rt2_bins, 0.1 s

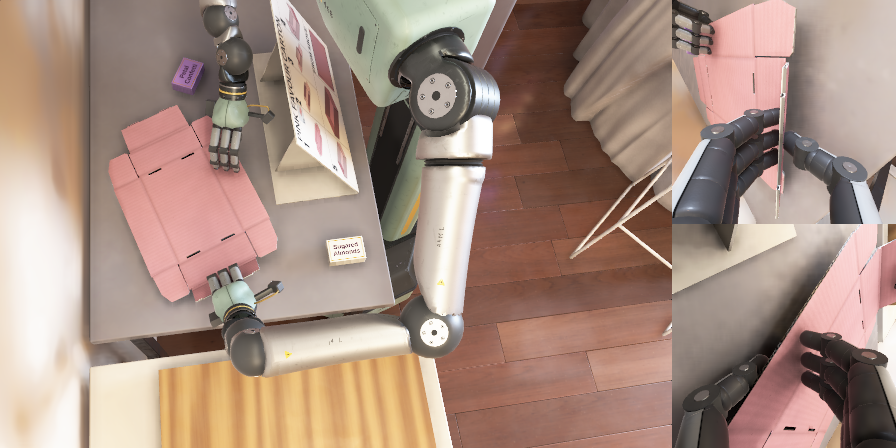R 353 -60 37, 35 56 -75, 50 57 65, 29, tips 0 -23 144, 23 24 146, 0 24 146, -23 24 146. L 468 212 64, -10 -70 -71, -7 71 -70, 0, tips 0 6 141, 23 -9 145, 0 -8 145, -23 -8 145. Base. Camera 534 605 1285, -24 -31 -92, -89 45 8

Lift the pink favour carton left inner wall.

0 127 127 128 128 128 128 200 128 124 129 128 127 129 128 127 129 128 127 129 128 128 128 128 128 128 255 128 128 128 128 128 128 128 128 128 128 128 128 128 128 128
